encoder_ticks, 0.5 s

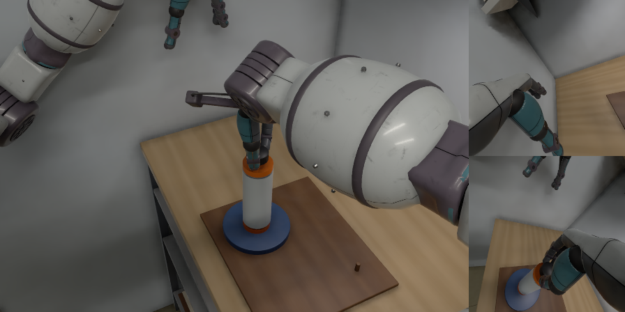R joints 125 32 -99 116 65 -59 57, 661 80 224, -1 1 -100, 81 59 0, 29, tips 21 32 153, 30 80 154, 6 83 153. L joints 79 42 -17 106 46 -106 24, 762 346 341, 0 0 -100, -100 0 0, 119, tips 21 13 152, 30 -130 154, 6 -130 154. Torso joints 454. Camera 192 -350 767, 52 54 -66, 71 -71 -2
3467,2415,920,3362,2788,1378,2695,29,21,32,153,30,80,154,6,83,153,2943,2522,1853,3253,2570,847,2323,119,21,13,152,30,-130,154,6,-130,154,454

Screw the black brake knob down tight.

3474,2268,923,3324,2757,953,3338,14,25,64,142,30,61,147,6,73,150,2942,2522,1852,3254,2570,847,2324,119,21,13,152,30,-130,154,6,-130,154,455
